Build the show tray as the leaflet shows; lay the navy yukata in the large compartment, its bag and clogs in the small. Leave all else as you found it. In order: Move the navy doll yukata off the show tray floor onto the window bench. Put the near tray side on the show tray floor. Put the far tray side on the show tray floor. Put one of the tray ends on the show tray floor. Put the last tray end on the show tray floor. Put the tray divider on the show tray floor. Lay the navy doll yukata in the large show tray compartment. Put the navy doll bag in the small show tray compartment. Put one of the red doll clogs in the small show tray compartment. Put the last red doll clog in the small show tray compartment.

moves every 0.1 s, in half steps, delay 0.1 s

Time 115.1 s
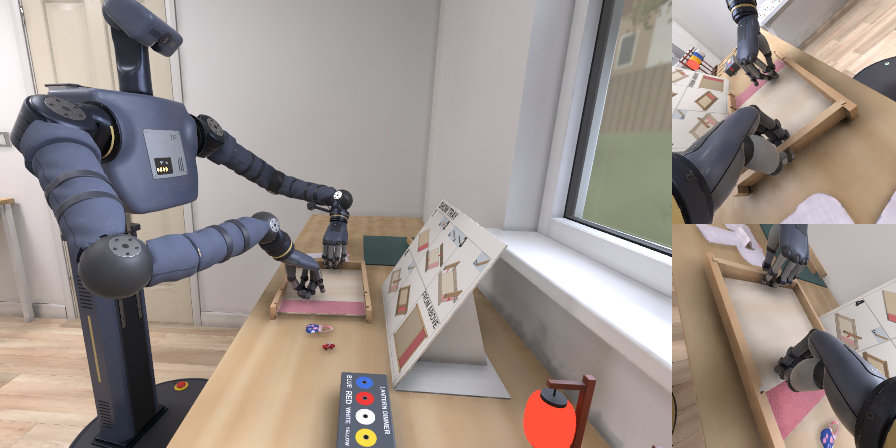C514 R479596454501600501578499563000t512548622i521548625m503549624r488551622l472587610e422546368 L496595507495600497515504599006t515466624i522445625m504446625r488448621l473448609e443539577

L503502497
L503502497
hold
L501500496
hold
L500500494
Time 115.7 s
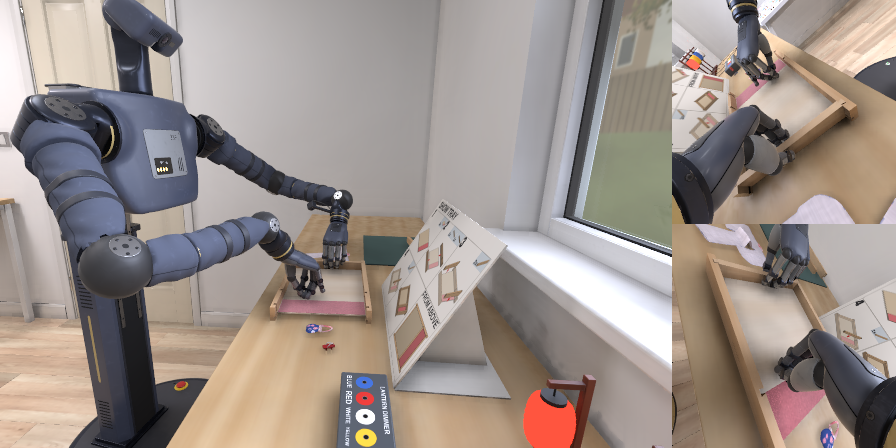C514 R479596454501600501578499563000t512548622i521548625m503549624r488551622l472587610e422546368 L496595506495600497515503599006t515466624i521445625m504446625r488448621l473448608e443539576

hold
L503500499500500500500
hold
hold
hold
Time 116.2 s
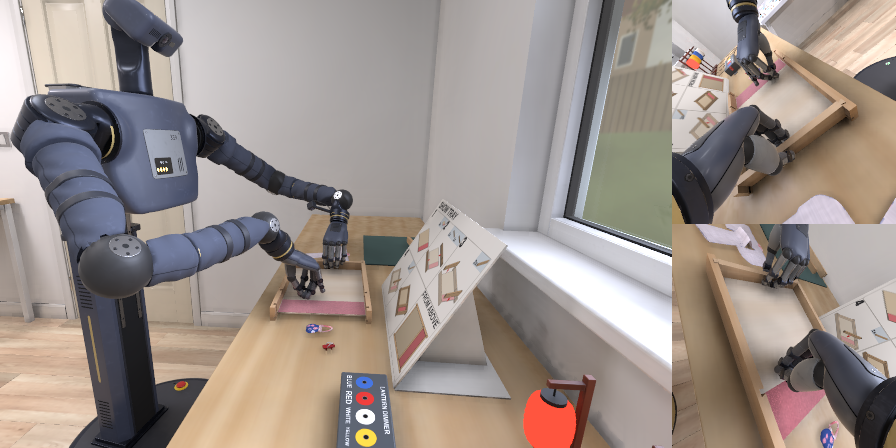C514 R479596454501600501578499563000t512548622i521548625m503549624r488551622l472587610e422546368 L496595506495600498515503599006t515466624i521445625m504446625r488448621l473448608e443539576

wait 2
R497518497 L501502498r500502499
L501506498
L501510498
L501514498
L501518498
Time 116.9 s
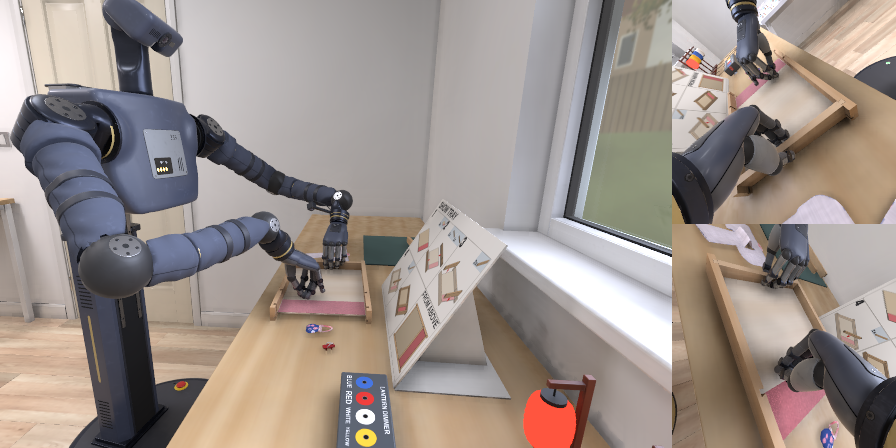C514 R479596454501600501578499563000t512548621i521548625m503549624r488551622l472587610e422546368 L496596506495600497515503599006t515466624i521445625m504446625r487448621l473448608e443539576

L501520498
R497520497 L501522498
L501524498t504465483i498520491m501509496
hold
hold
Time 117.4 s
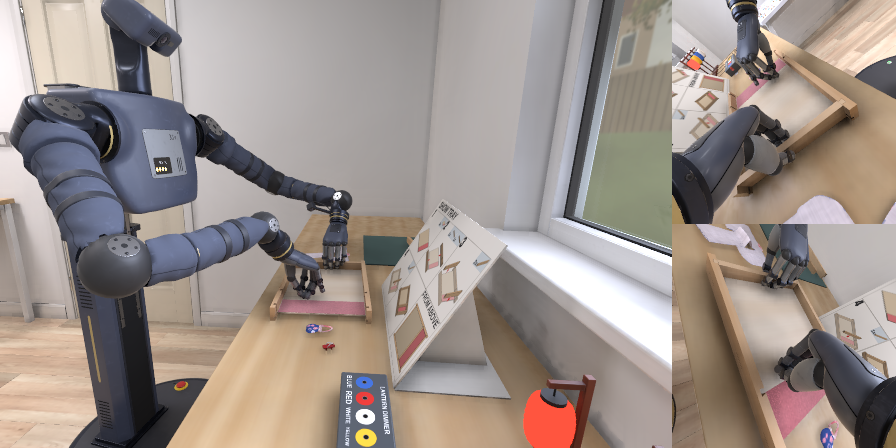C514 R479596454502600501578498563000t512548621i521548625m503549624r488551622l472587610e422546368 L496596506496600497515504599006t516467624i521446625m504447625r488448620l473448608e443540576

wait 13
L503510499
L501514498
L501512498
L500510500
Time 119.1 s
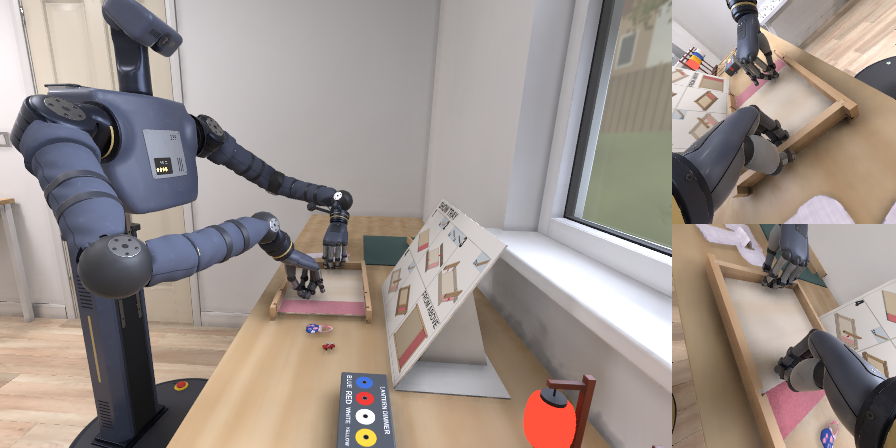C514 R479596454501600501578499563000t512548621i521548625m503549624r488551622l472587610e422546368 L496596506495600497515504599006t516467624i521445625m504447625r488448620l473448608e443540576

L500506500
L501504498
hold
hold
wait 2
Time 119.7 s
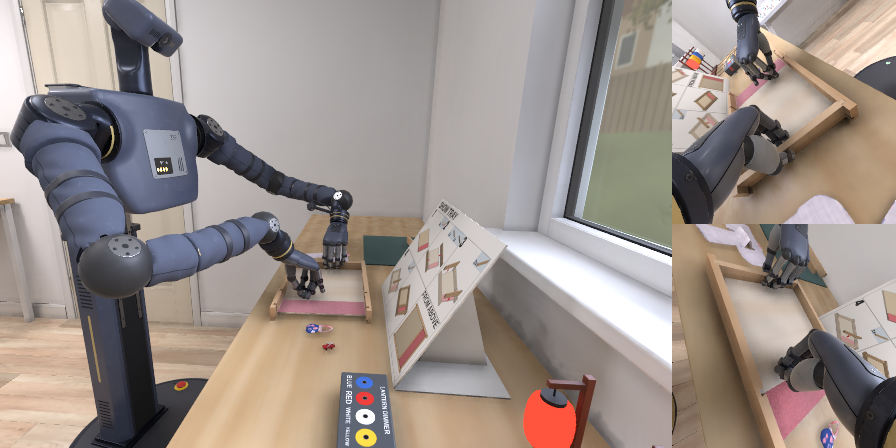C514 R479596454501600501578499563000t512548621i521548625m503549624r488551622l472587610e422546368 L496595506495600497515503599006t516466624i521445626m504446625r487448621l473448608e443540576

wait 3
L500502500
L500500500
L502498501
L502498501
L502498501
hold
hold
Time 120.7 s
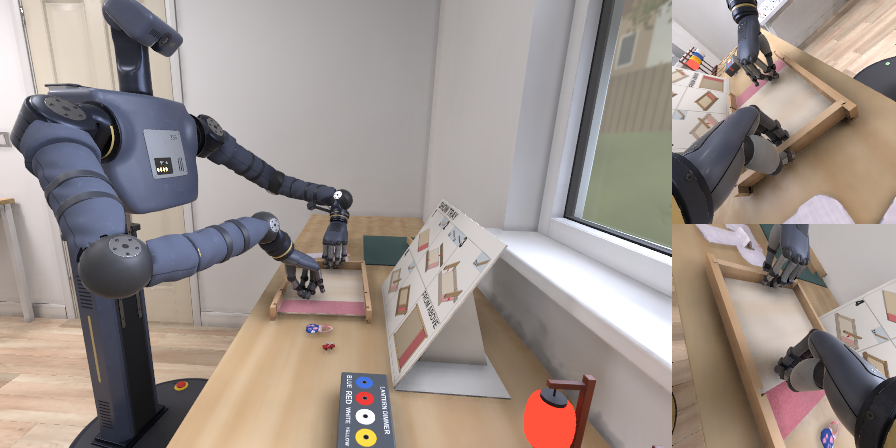C514 R479596454501600501578499563000t512548621i521548625m503549624r488551622l472587610e422546368 L496595506495600497515503599006t516466624i521445626m504446625r487447621l473448608e443539576

Lm500510494
hold
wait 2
L503504499
L503508499
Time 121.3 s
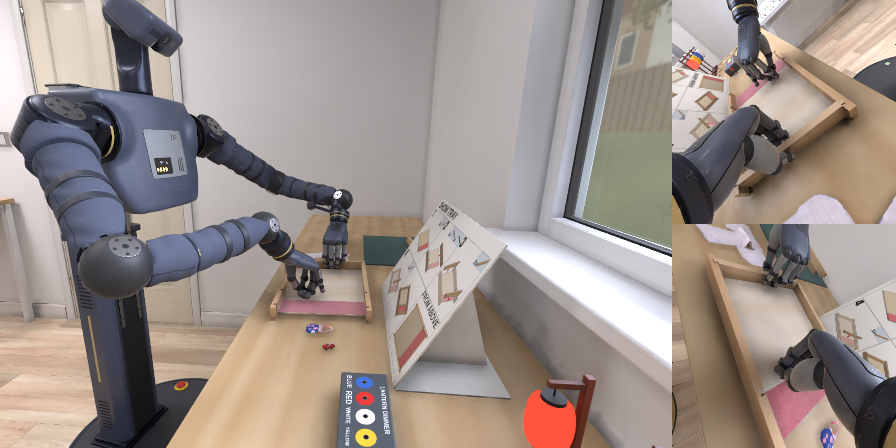C514 R479596454501600501578499563000t512548621i521548625m503549624r488551622l472587610e422546368 L496595506495600497515503599006t515466624i521445626m503446625r487447621l473448608e443539576

L500508500
L500510500
L500510500
L500512500
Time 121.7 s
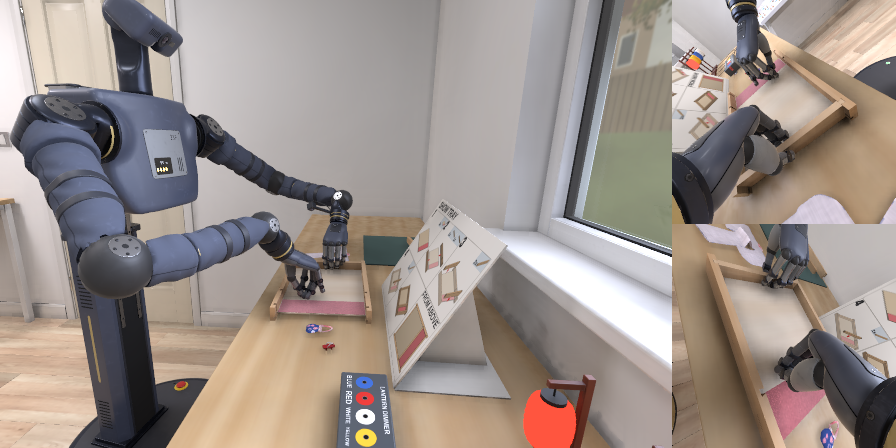C514 R479596454501600501578499563000t512548621i521548625m503549624r488551622l472587610e422546368 L496596506495600497515504599006t515466624i521445626m503446625r487447621l473448608e443540576

hold
hold
L500508500
L502504501
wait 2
